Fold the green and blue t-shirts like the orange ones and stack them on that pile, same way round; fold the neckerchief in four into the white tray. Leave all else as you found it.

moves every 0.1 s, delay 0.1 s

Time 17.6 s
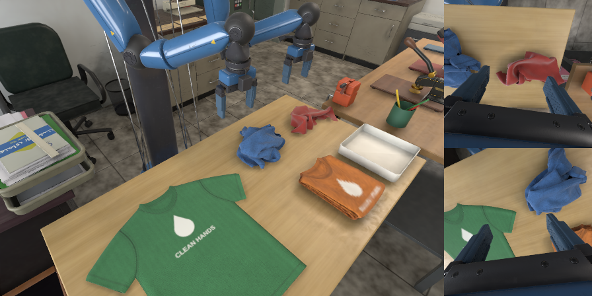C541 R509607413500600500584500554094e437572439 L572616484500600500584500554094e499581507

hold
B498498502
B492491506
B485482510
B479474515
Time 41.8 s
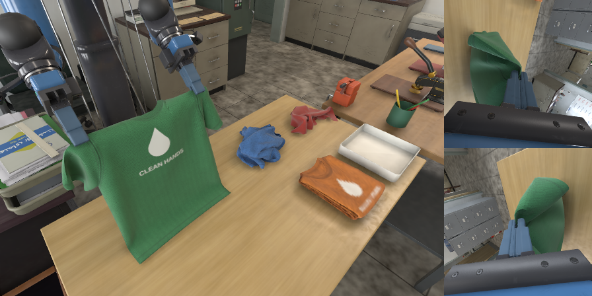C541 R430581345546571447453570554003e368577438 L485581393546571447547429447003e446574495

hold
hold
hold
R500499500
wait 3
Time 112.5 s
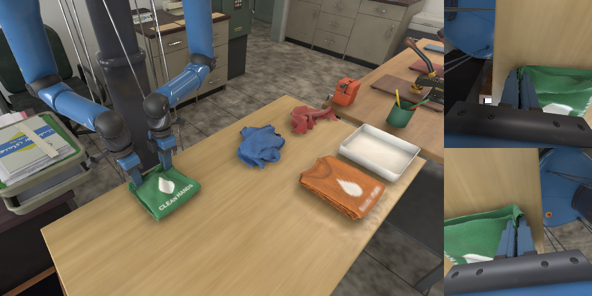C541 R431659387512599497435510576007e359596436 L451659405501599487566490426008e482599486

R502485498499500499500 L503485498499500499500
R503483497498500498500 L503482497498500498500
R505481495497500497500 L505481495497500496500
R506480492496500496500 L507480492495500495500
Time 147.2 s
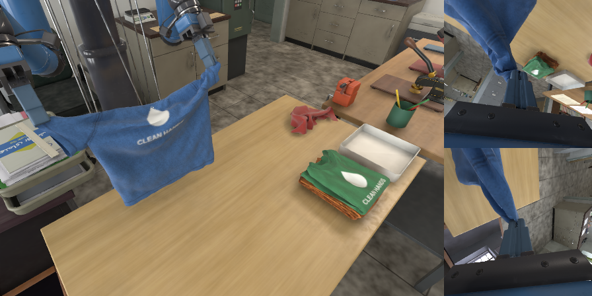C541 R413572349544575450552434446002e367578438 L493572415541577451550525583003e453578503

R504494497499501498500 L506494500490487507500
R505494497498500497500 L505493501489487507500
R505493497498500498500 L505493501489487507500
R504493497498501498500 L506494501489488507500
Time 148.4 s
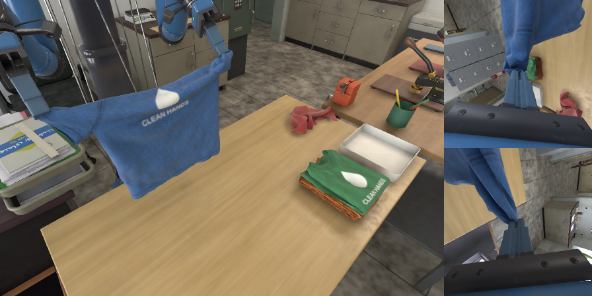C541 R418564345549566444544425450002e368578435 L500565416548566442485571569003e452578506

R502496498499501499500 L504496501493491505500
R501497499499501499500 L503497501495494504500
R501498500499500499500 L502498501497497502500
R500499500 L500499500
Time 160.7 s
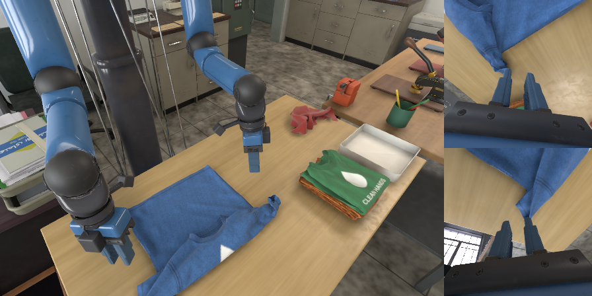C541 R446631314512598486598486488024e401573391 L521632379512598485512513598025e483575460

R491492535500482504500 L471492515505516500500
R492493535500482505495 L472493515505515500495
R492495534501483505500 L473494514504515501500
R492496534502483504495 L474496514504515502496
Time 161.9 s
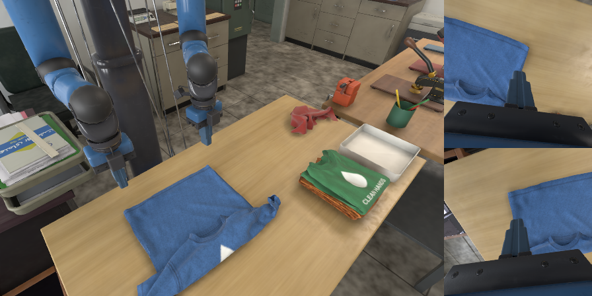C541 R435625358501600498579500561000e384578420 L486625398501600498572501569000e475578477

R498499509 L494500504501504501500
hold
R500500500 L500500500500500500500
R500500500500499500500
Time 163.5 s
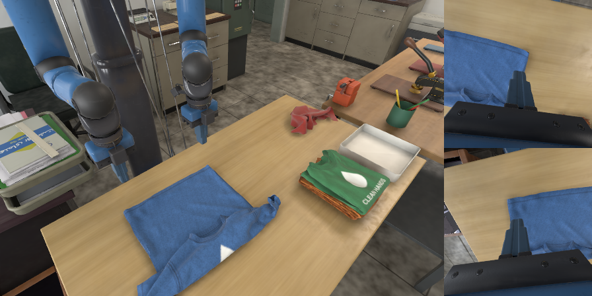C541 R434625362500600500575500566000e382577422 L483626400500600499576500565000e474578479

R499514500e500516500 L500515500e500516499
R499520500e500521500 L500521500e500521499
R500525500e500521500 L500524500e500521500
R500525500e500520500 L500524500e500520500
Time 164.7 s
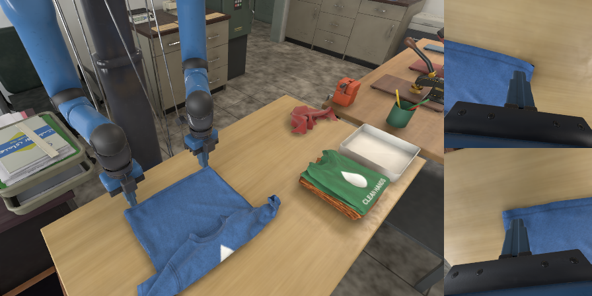C541 R434652362500600500575500566000e382601422 L483652400500600499576500565000e474602479

hold
hold
hold
hold
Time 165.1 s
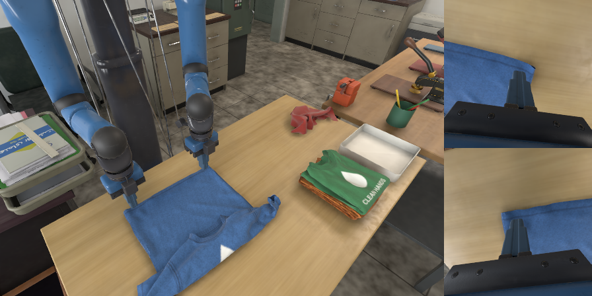C541 R434653362500600500575500566000e382606422 L483653400500600499576500565000e474606479

hold
R501506499 L501506500
R502511498500501500500 L501511500501500500500
R502513498 L502513500
R502513498 L502513499
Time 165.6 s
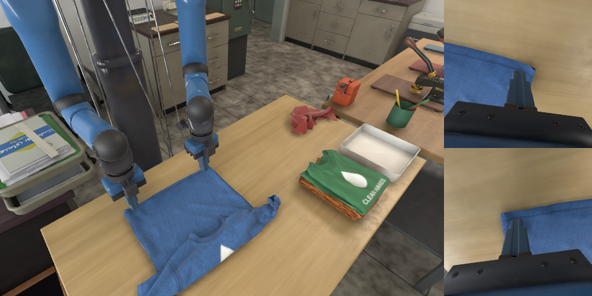C541 R434655361500600500576500565000e383605421 L484656400500600500576500565000e474606478

R501513499 L501513499
R500511500 L500511500
R499507501 L499507501
R499504501 L499505502
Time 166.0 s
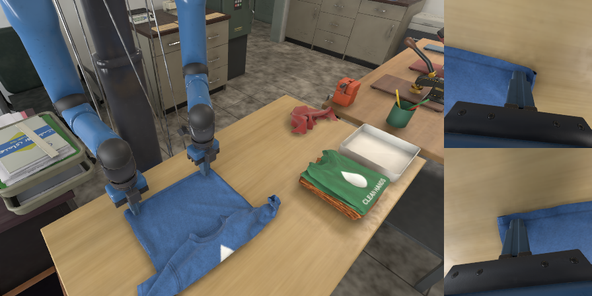C541 R435661361500600500576500565000e383605421 L484661399500600500576500565000e474606478

R496504504 L496505505
R493503507501500500500 L493505508
R492503509 L492505510
R491503509 L491505512
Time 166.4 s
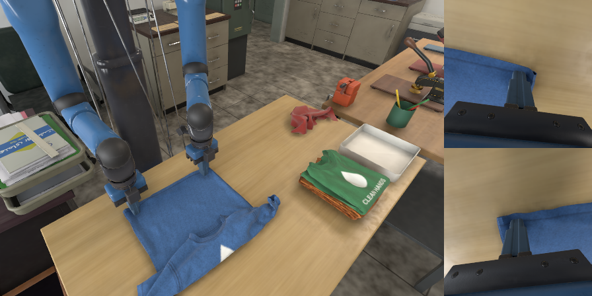C541 R434661362500600499576500565000e382605423 L483661400500600499575500566000e474606480

R490503510 L489505513
R490503511 L489505514
R490503511 L488505514
R489503512 L488505515
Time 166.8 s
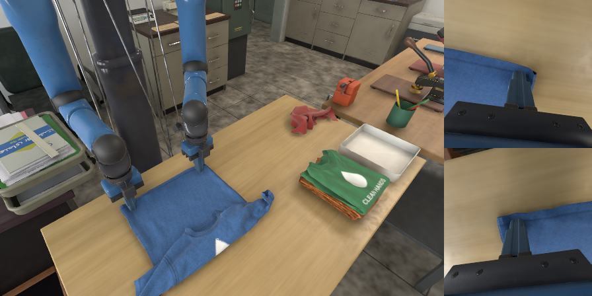C541 R430661366500600500576500565000e378605427 L479661405500600499576500565000e474606485

R488503513 L487505515
R487503514 L486505516
R486503513 L485505517
R487503513 L486505517
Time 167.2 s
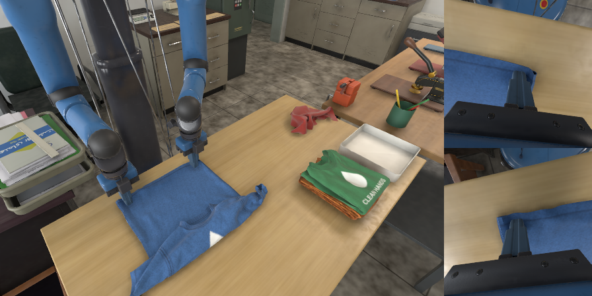C541 R425661371500600500576500565000e373603433 L473661411500600499575500566000e475605492

R489503511 L489505514
R492503509 L491505511
R495503505 L495505507
hold
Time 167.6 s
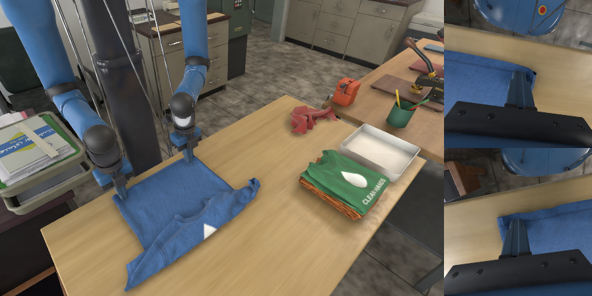C541 R421661375500600500576500565000e370602437 L469661416500600499576500566000e476604495

hold
hold
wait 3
R500495500500496500514 L500497501501503499514
R501487500499492499508 L500488500500507499508
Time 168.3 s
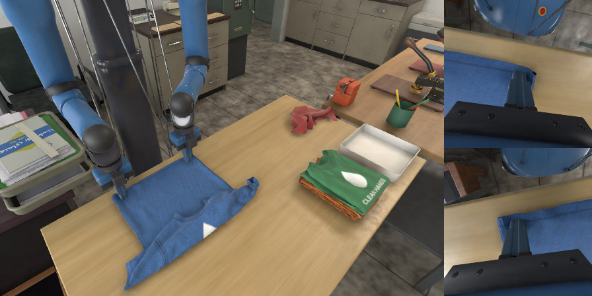C541 R421661375500600500575500566000e370601437 L468661416500600500576500565000e476604496

R504481498498489499500 L502481496498511498500
R505480497498486499509 L503480495498514498509
R507485496497484499500 L503486494499516497500
R508492496496484499497 L504492493499517496504
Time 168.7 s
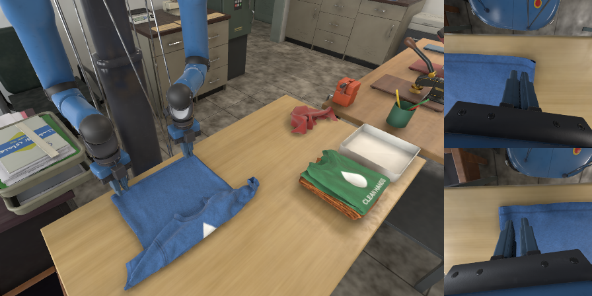C541 R423653374502600497561501579006e370602437 L469654415503600497587499550006e476605495

R509495495495484499500 L504495491499517495500
R509496495495483499505 L504496490499516495500
R510496495495483499500 L505496490498516496500
R511496495495483499503 L505496489498517496505
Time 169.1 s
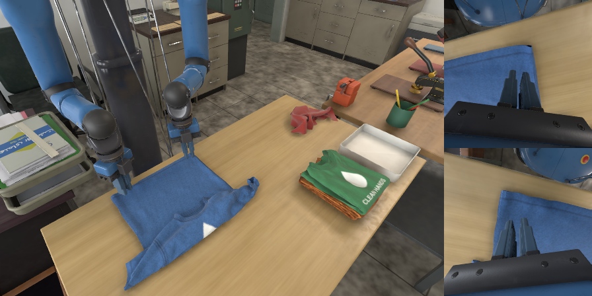C541 R427651372506599490536507593012e369602435 L471651410509599493597493523010e476605492

R512497495496483499500 L505496488499517495500
R512497494496483499500 L505497487499517495500
R513497493495483499500 L506497486498517496500
R514497493495484499505 L506497486498517496505
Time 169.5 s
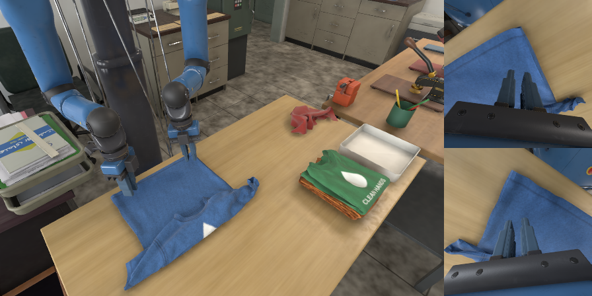C541 R432649370510599486514513598015e369602433 L473650405513598489599487500015e476605490

R515498494496484499500 L506498485499516495500
R516498493496483499500 L506498484499516495500
R517498493495483499500 L506498483498517495500
R517498493495483499505 L506498482498517496504
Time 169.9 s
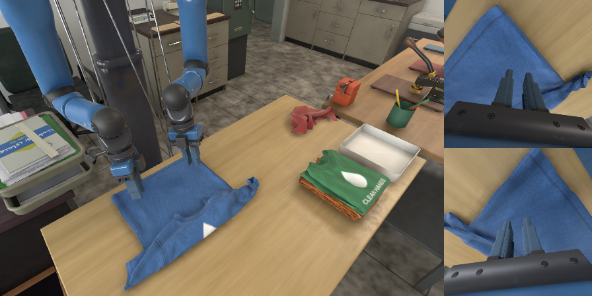C541 R439648366515597482488520597020e371603430 L476649398516597483595480475020e475606487

R518498492495483499500 L506498481498517496500
R519498492495483499500 L507498481499517495503
R520499492496483499500 L507499480499517495500
R521499491496484499504 L507499479498516496500
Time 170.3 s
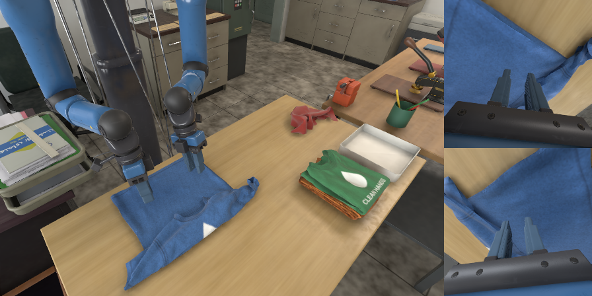C541 R447648363521596480464527589025e375604427 L479648389518596476583473452027e474606482

R520499491496485499500 L507499480498515496500
R519499493496486499500 L507499481498514496503
R515499494497488499500 L505499484499512497500
R511499496497492499500 L503499488499508498500
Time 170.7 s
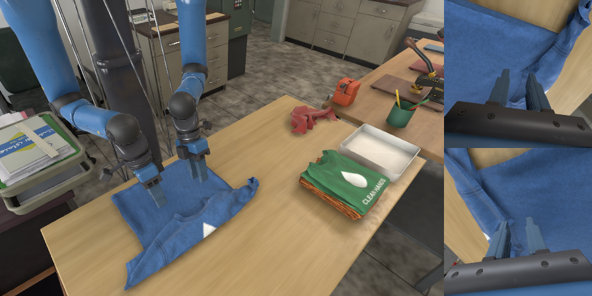C541 R456647359527594480445532577029e379605423 L482648381517594470568467435030e474606478

R506500498498496500500 L502499494499504499500
R502500499500499500504
hold
hold
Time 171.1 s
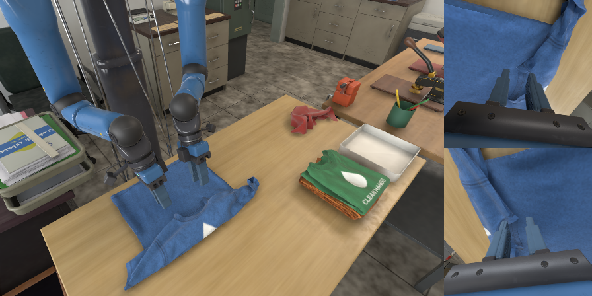C541 R458647358528594480441534573029e381605421 L483648378516593468564466431030e474606476

hold
R500500501500500500504
R500500501500500500497
hold
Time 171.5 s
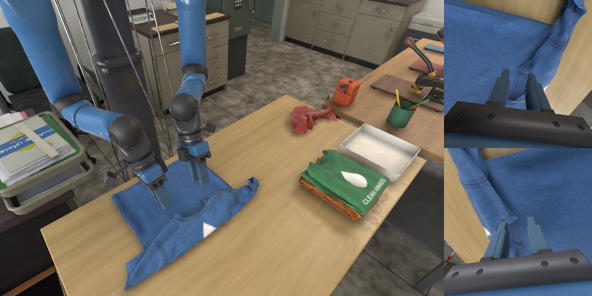C541 R458647359528594480441534573033e381605421 L483648378516593468564466432030e474606476

L500500500
hold
hold
R504503497502499503503 L503503496503501502503
R509507494505499506507 L506507492507501504507
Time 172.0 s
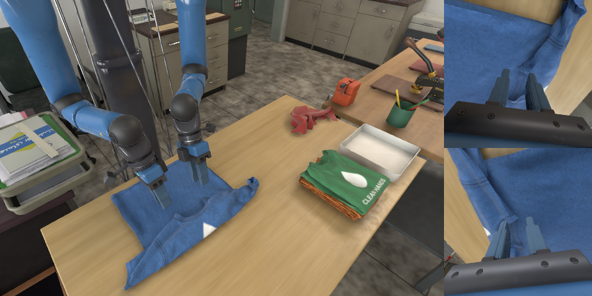C541 R458647359528594480441534573030e381605421 L483648378516593468564466432030e474606476

R513510492507500508500 L508510489509500506500
R514512492509499510510 L509513488511501507511
R511512494510499510500 L508512491512501508500
R506511496509499510500 L505510495511501508500
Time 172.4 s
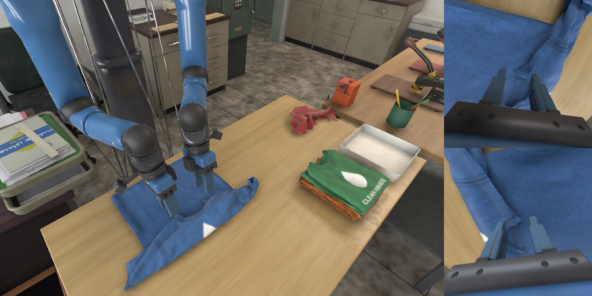C541 R464652355515598492436516575041e395605409 L486653373507598483566483426041e476604461

R503509498506499507500 L503509497507500505500
R502508499503500503500 L502509498503500502500
R500509500502500501500 L501509499502500502500
R500509499501500501500 L501509500502500502500
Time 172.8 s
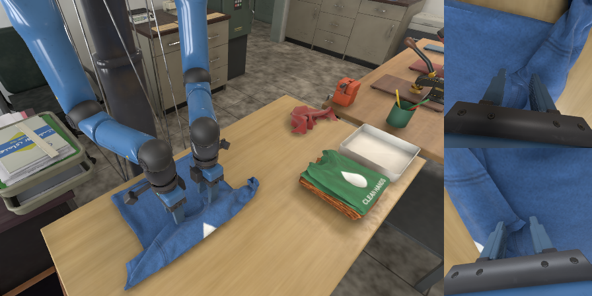C541 R465656354507600500435504576041e400604405 L488657372500600493566495425041e477602456

R501508499501500502500 L501508499
R501507499502500502500 L500507499501500501500
R500506500 L500506500502500501500
R500504500 L500504501501500501500
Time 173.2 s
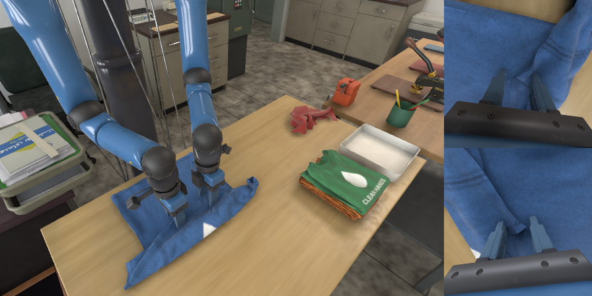C541 R466660354504600503435501576041e402604404 L488661372498600495566498425041e478602454

hold
R500503500501500501500
L500504500
hold
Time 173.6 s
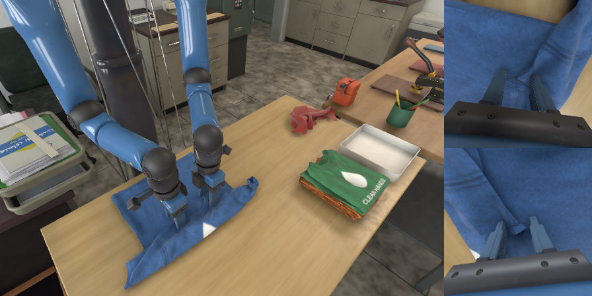C541 R466661354504600503435501576040e402604403 L488661372497600495566498425041e478602453

R500503500501500500490 L500503501501501501490
R500503499501500500490 L500503500501501501490
R501503498501500500490 L501504498501500501490
R502503498 L502504498501500500490
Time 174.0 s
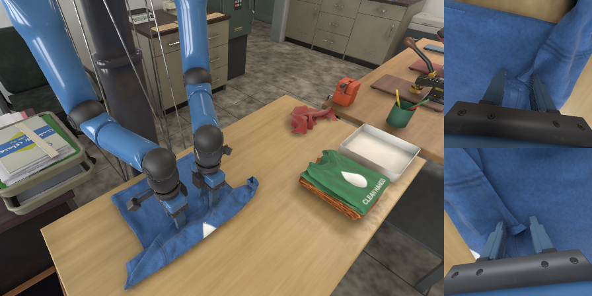C541 R466660354504600503435500576040e402604403 L488661372497600496566499425036e478602453

R502503498501500501490 L502503498501500500490
R502503498 L503504498
R503503497500499501490 L503504497500500501490
R502503497500499501490 L503503497
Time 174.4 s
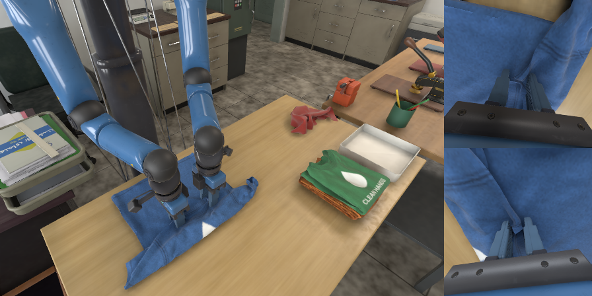C541 R467660353504600503435500576021e403603402 L489661371497600496566499425031e479601452

R502503497501500500490 L503504498501500501490
R501503498501500500496 L503504498501500500490
R502503498501500500495 L503504498500500500490
R502503497 L503504498500500500493
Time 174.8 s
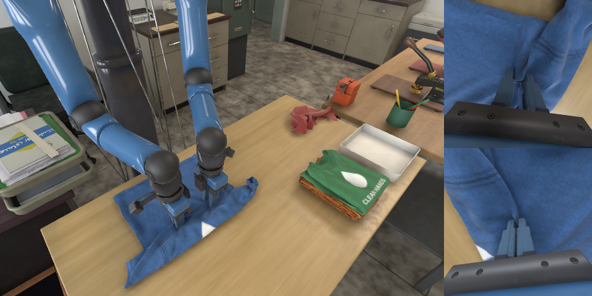C541 R468661352504600503434501576006e404603401 L490661370497600496566499425013e479601450

R502503497 L503504497501500500494
R502503498
hold
R500503499500500500490
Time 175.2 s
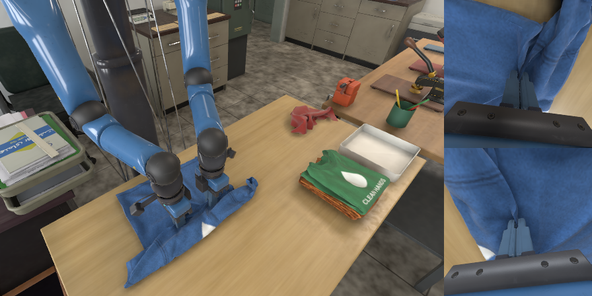C541 R468660351504600504435500576004e405603400 L490661369497600497565500424006e479600449

L501504499500499500490
hold
L501504500500500500500
hold
hold
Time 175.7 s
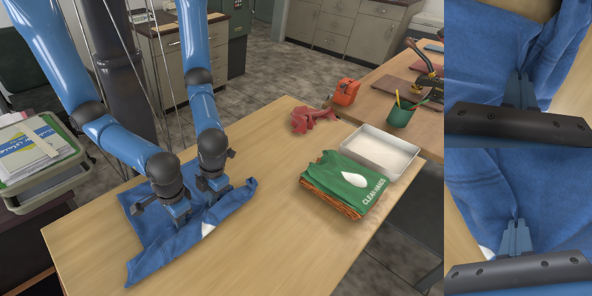C541 R468660351505600503435500576003e405603400 L491661369496600496566500425005e479600449

R501500499 L502501499
R501497499499500500500 L502498498499500499500
R502493498498500499500 L503494497498500498500
R503489497498500498500 L503489497498500498500
R504486495497500497500 L504486496497500497500
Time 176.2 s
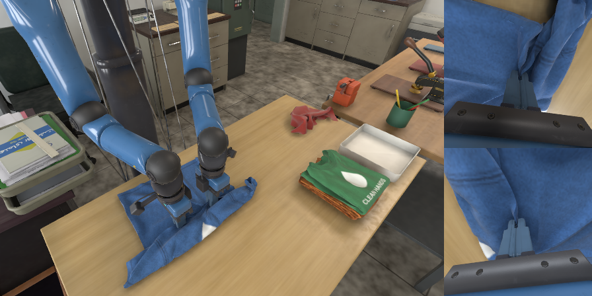C541 R469659350505600502435502576003e405603401 L491660368498600495566498425004e479601450

R505485493496500497500 L506485494496499496500
R507486492496500497500 L507485492496499496500
R509486491496500497500 L508486491496500497500
R508488491497500497500 L507488492497500497500
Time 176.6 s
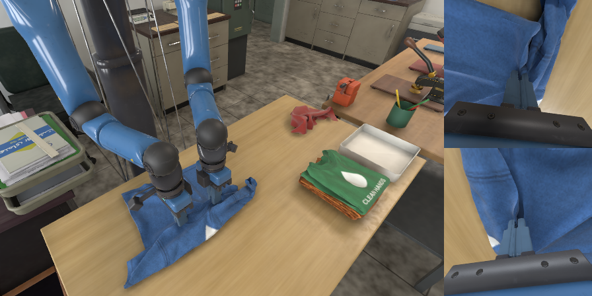C541 R471653347510599497435509576003e405603401 L494653365503599490566491426004e479601450

R506492494498500498500 L506491494497500498500
R503495497 L503495496498500499500
hold
hold
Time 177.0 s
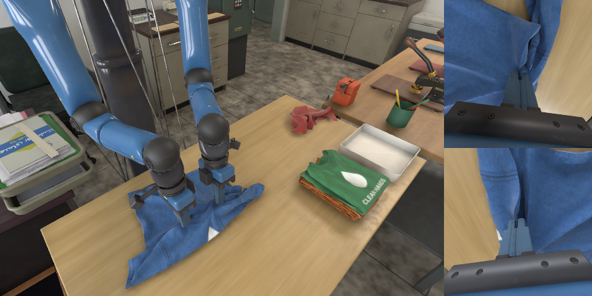C541 R474649344512599493435513575003e406602400 L496649362505599486566486426004e480600449

hold
hold
hold
L500500501500500500528
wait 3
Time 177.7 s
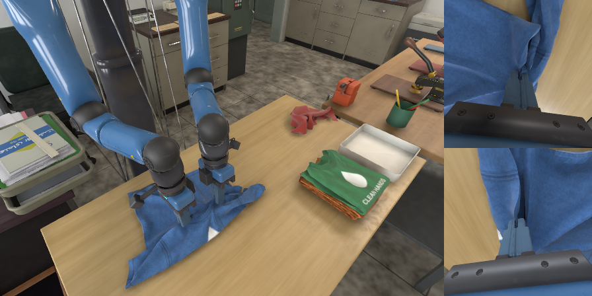C541 R474649344513599493435513575003e406602400 L496649363505599486566486426004e480600449

hold
hold
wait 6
L499500500500500500492
L497500500500500500484
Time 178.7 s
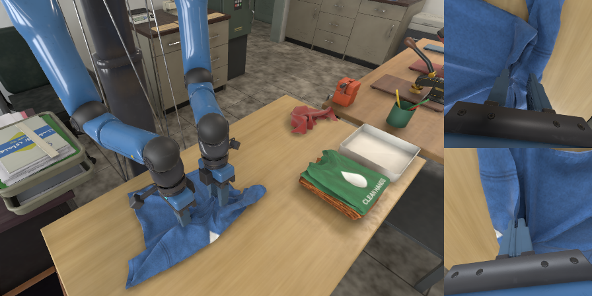C541 R474649344513599493435513575003e406602400 L496649363505599486566486426032e480600449

L497500500
L497500500500500500484
L497501500
L498501500500500500495
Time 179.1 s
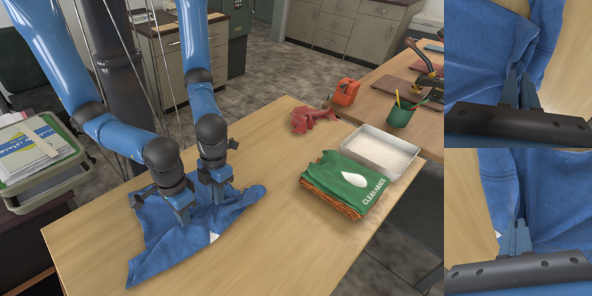C541 R474649344513599493435513575003e406602400 L495649362505599486566486426009e479600449

L498500500
L497500500
hold
hold
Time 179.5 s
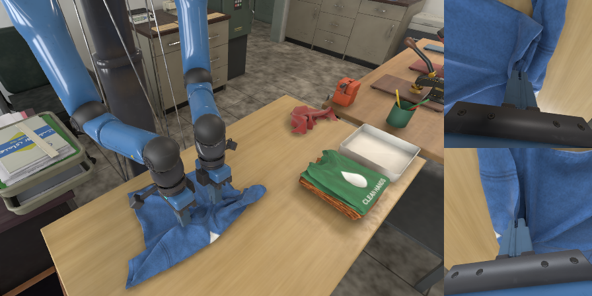C541 R474649344513599493435513575003e406602400 L494650362505599486566486426003e479600449

L500500500500500500490
hold
hold
R503498497499500499500 L503498497
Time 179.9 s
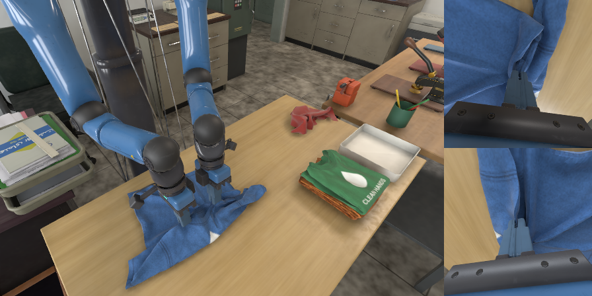C541 R474649344513599493435513575003e406602400 L494650362505599486566486426003e479600449

R506497493 L507496493499500499500
R508496490498500498500 L509494490498500498500
R509495489498501498500 L511494489498499498500
R510494488498501498500 L512494488498499498500
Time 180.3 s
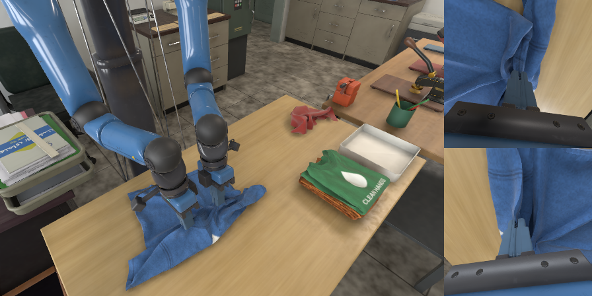C541 R477647341515599491436516575003e408602398 L497648359507598484565483426003e479600447

R511493488498500498500 L512493488498500498500
R509494489498500498500 L511493488498500498500
R508494490497500498500 L510494489498500498500
R507496492 L508496492498500499500
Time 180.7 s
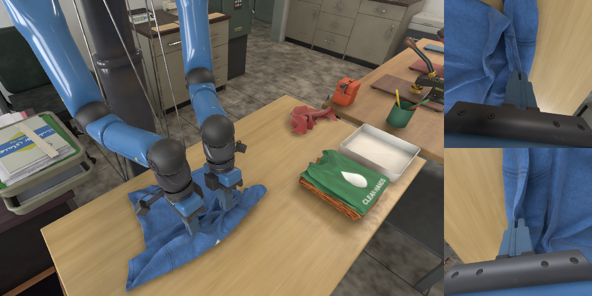C541 R481645336517598488437520575003e411600395 L502645354510598481565479427003e481598443

R505497495499500499500 L506496494498500499500
R503498497
hold
hold
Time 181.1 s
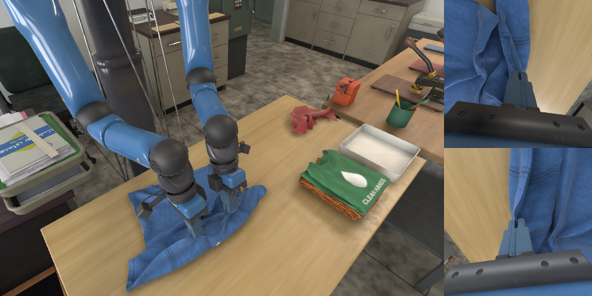C541 R483644334519597487437522575003e413599394 L504644351511597479565477427003e482597441

hold
hold
R504501495499500499500 L505501494499500499500
R509503489498500498500 L511503487498500498500
R513505484497500497500 L515505481497500497500
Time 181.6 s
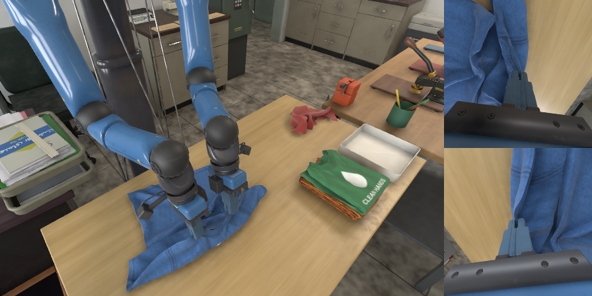C541 R484644332520597486438524574003e413599393 L506645350512597478565476428003e482597441

R515507482496500497500 L517506478496499497500
R515507482495500496500 L517507479496499497500
R514507483495500496500 L516507481496500496500
R512508484496501497500 L515508482496500496500
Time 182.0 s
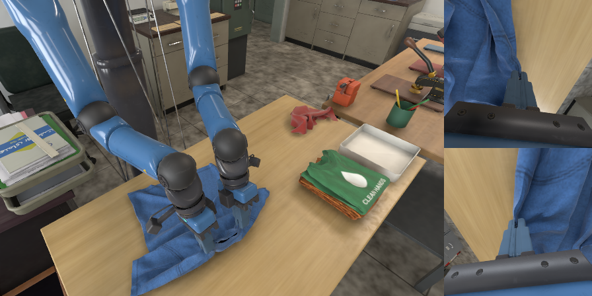C541 R491647324524595480439531573003e417597390 L513648340517595474564469429003e485593435

R511510486496501497500 L514510483496500497500
R511512487496500496500 L513512484496500497500
R510514487497500496500 L513514485496500497500
R509513488497500497500 L512514486496499497500
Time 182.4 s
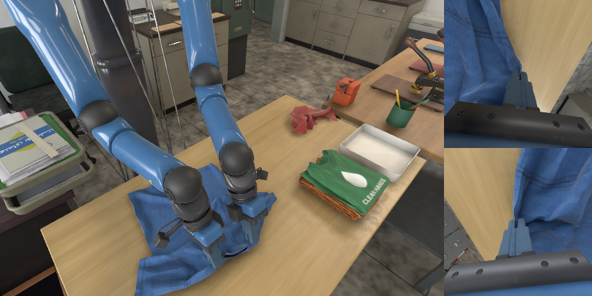C541 R496653318528593475441538571003e420595387 L519653333521593469562462431003e487589429

R509512489497500497514 L511511487496499497514
R508508491497500497504 L509507490497500497505
R507502492497500498515 L507503492497500498515
R506500494498501499500 L506500494498500498500
